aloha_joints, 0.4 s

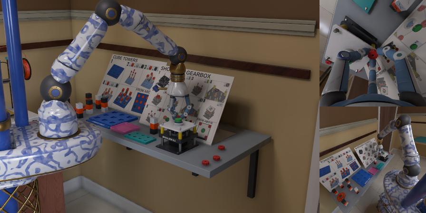R joints 11 30 7 98 -5 52 -31, 538 -44 109, 1 -1 -100, 87 49 0, 21, tips 0 -18 146, 16 9 146, -16 9 146. Torso joints 498. Base. Camera -137 -1352 583, 40 87 -28, 91 -41 0
[0.187, 0.531, 0.129, 1.708, -0.091, 0.902, -0.535, 0.14, 0.000, -0.018, 0.146, 0.016, 0.009, 0.146, -0.016, 0.009, 0.146, 0.498, 0.000, 0.000, 0.000]

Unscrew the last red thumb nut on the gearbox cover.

[0.342, 0.550, 0.334, 1.704, -0.218, 0.919, -1.328, 0.04, 0.000, -0.007, 0.140, 0.003, 0.001, 0.138, -0.001, 0.002, 0.138, 0.499, 0.000, 0.000, 0.000]
